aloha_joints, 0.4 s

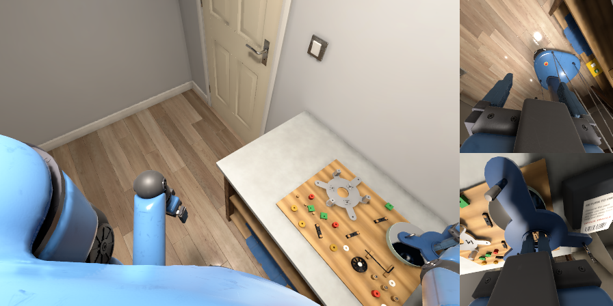R joints 46 38 55 -1 -109 -3, 431 -582 128, -21 20 -96, -69 -73 0, 11. L joints 21 -23 137 0 -114 -21, 265 286 155, 0 0 -100, 0 -100 0, 94. Torso joints 828. Base. Camera 100 20 881, 53 17 -83, 31 -95 0
[0.369, -0.404, 2.393, -0.002, -1.987, -0.370, 1.00, 0.802, 0.659, 0.952, -0.014, -1.902, -0.045, 0.12, 0.828, 0.000, 0.000, 0.000]

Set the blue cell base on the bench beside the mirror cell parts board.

[0.381, -0.403, 2.389, 0.001, -1.985, -0.381, 1.00, 0.799, 0.655, 0.974, -0.015, -1.921, -0.042, 0.28, 0.828, 0.003, 0.003, -0.001]
